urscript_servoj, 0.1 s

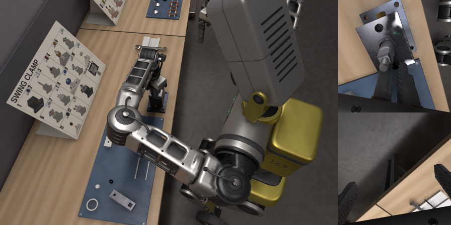R joints 0 103 20 122 -68 100 -130, 309 -361 234, 0 0 -100, 25 97 0, 110. L joints 101 1 -103 81 -76 79 -28, 421 -66 109, -1 0 -100, -96 28 0, 8. Torso joints 348. Base. Camera 108 393 898, 24 -44 -87, -90 -44 -2
servoj([0.0020, 1.7946, 0.3503, 2.1220, -1.1884, 1.7413, -2.2628]) # right
rq_move(0) # right
servoj([1.7694, 0.0174, -1.8029, 1.4180, -1.3290, 1.3783, -0.4961]) # left
rq_move(236) # left
set_torso([0.348])
set_base([0.000, 0.000, 0.0000])

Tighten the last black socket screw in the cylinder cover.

servoj([0.0023, 1.7934, 0.3496, 2.1229, -1.1895, 1.7415, -2.2624]) # right
servoj([1.7705, 0.0155, -1.8039, 1.4197, -1.3364, 1.3803, -0.5701]) # left
rq_move(201) # left
set_base([0.000, 0.000, 0.0002])
